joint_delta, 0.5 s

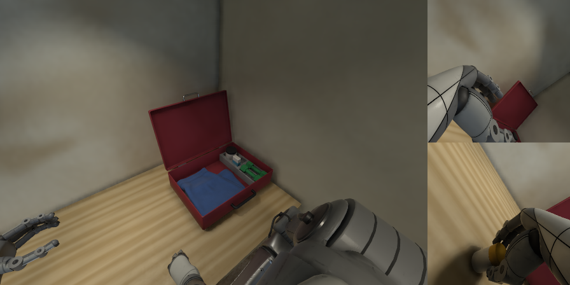R joints 15 37 -87 118 -32 -94 81, 378 -150 851, 20 -31 -93, 98 11 18, 37, tips 14 23 134, 25 76 136, 7 76 136, -11 73 132. L joints 36 66 -60 126 103 13 48, 555 91 1169, -7 -100 0, -100 7 -3, 59, tips 12 -13 134, 25 -88 136, 7 -88 135, -11 -89 132. Torso joints 884. Base. Head -41 36. Camera 120 -57 1599, 61 -54 -58, -66 -75 0

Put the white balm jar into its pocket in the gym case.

R500500500500500500500483t501515496i499492498m500495498r500496500 L500500500500500500500501t500500500i500500500r500500500 B500500500 E500500
